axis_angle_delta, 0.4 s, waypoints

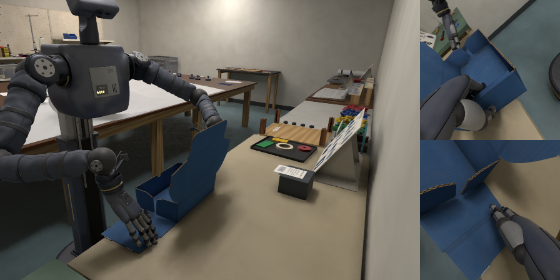R 485 -278 826, -32 -12 -94, 88 33 -34, 30, tips 56 104 75, 27 143 97, 3 154 102, -18 145 98, -40 121 88. L 488 109 837, 0 0 -100, 2 100 0, 4, tips 17 -49 120, 23 -68 127, 3 -67 126, -12 -70 121, -27 -81 109. Base. Camera 1035 -721 1347, -48 81 -34, 85 52 3

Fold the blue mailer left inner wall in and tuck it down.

right position: -1.2 2.1 -0.3; rotation: -0.08 0.80 0.59 1.3; gripper: 2.7; thumb: -0.1 0.0 0.1; index: 0.0 0.1 -0.1; middle: 0.4 -0.5 0.5; ring: 0.0 0.0 0.0; little: -0.1 0.2 -0.3
left position: -0.9 2.1 0.0; rotation: -0.94 -0.28 0.20 0.5; gripper: 0.0; thumb: 0.2 -1.8 -1.1; index: -0.1 0.8 -0.2; middle: 0.1 0.7 -0.1; ring: 0.0 -0.1 0.0; little: 0.0 -0.1 0.0
base: 0.0 0.0 0.0
